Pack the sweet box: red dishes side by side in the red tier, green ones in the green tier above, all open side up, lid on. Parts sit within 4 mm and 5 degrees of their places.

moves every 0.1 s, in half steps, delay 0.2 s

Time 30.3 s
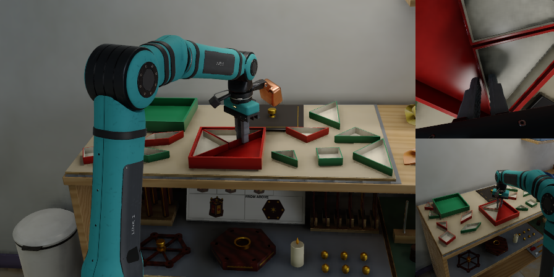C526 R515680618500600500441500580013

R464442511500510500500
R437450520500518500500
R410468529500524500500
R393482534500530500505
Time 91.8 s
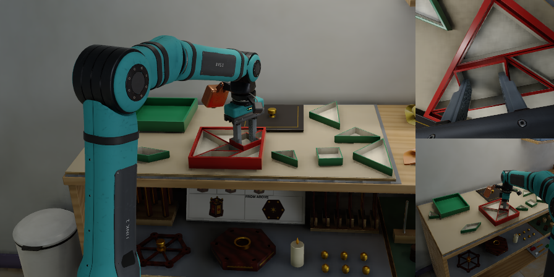C526 R517677607500600500420500441042

R499502501
R499506501500498500500
R500510500
R499512499
R497512497
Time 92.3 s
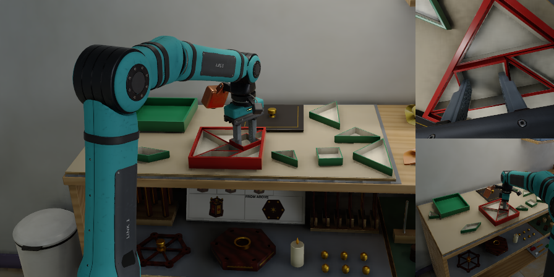C526 R517679607500600500420500440042

R499510499
R499508499
hold
hold
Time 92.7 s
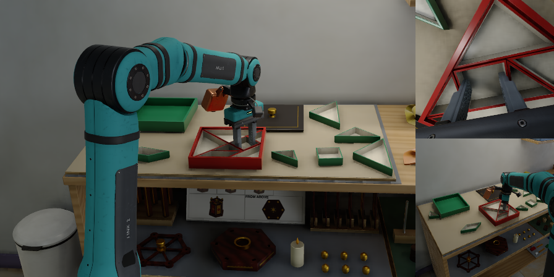C526 R517681607500600500420500440042

hold
hold
R499498499500500500490
R499498499500500500490
R499498499500500500496
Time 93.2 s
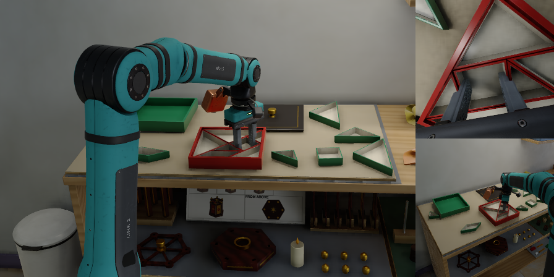C526 R517681607500600500420500440032

hold
hold
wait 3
R499488499
R500474500
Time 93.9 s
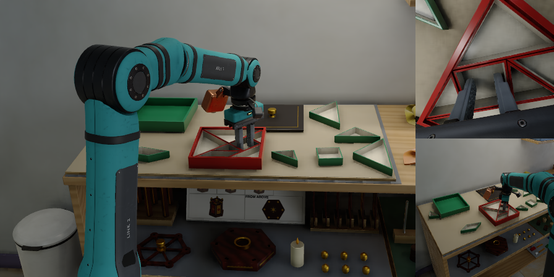C526 R517681607500600500420500440028

R499452499
R496434501
R478424512500494500500
R458422525500488500500
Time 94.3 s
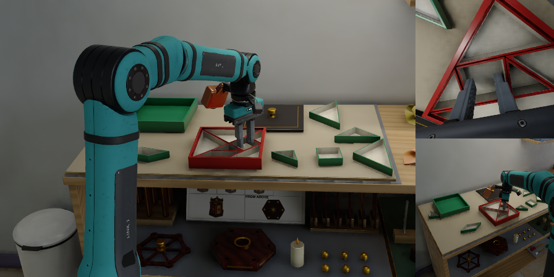C526 R516674607500600500420500440028

R432442544500480500500
R411466557500474500500
R396488564500470500500
R390496567500468500503
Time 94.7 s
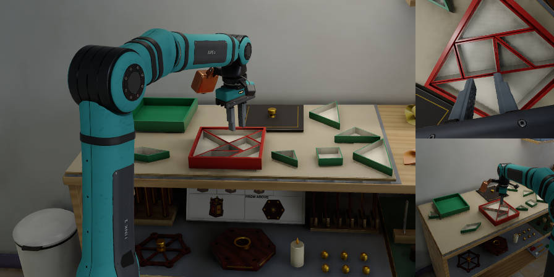C526 R507665613500600500426500433028

R387496564501468501500
R386498562501468501495
R386498562501468501500
R387498564501468501500
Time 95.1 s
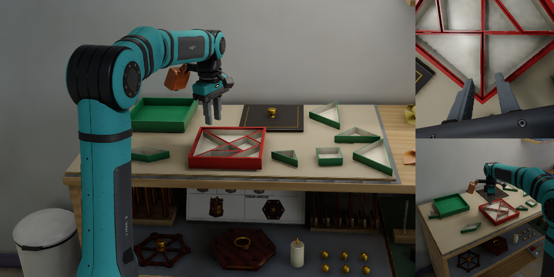C526 R487665625501600500441500419026

R388498568500468500500
R391498568499468501500
R391498568500466503500
R394498568501468501503
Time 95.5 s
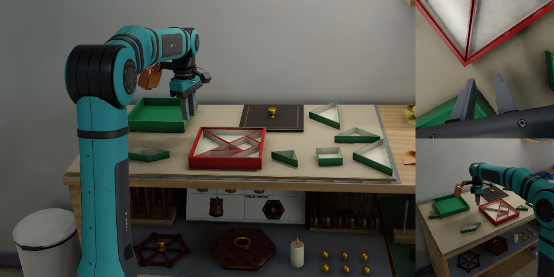C526 R471665635501600500455500411026

R397496565501468501500
R401500561501470501496
R416506553501476501500
R433512540501480501500
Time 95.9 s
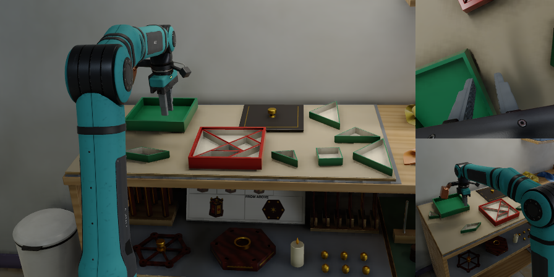C526 R454665646500600500472500404025

R458516525
R477516510
R491512502
hold
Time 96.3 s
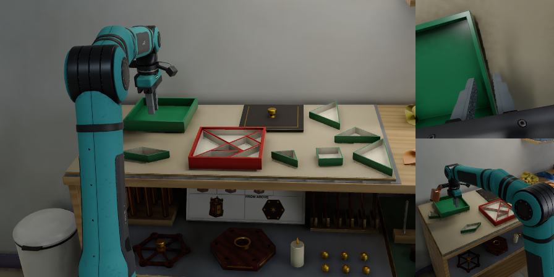C526 R445668652500600500481500402025

R499500499500500500500
hold
hold
hold
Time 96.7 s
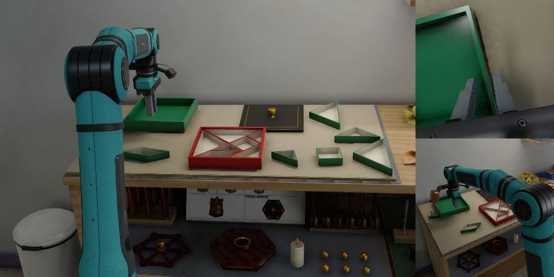C526 R445669652500600500481500402025

hold
hold
R503496497
R504496496
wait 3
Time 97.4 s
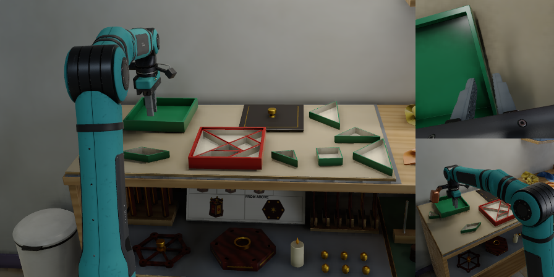C526 R445669652500600500481500402025

R501506499
R503516497
R502532496
R502544496
R500550497
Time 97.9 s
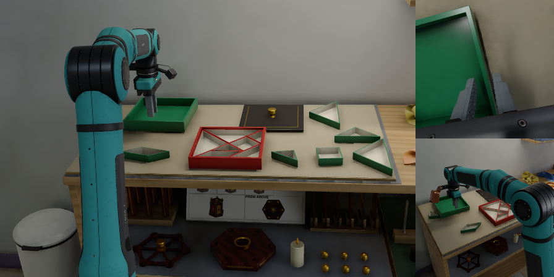C526 R445670652500600500481500402025

R500550497
R500540497
R500526497
R500514497
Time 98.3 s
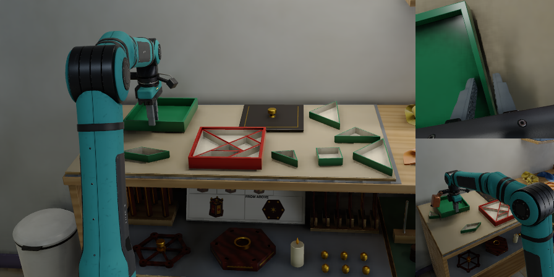C526 R445680652500600500481500402025

hold
hold
hold
R501496499
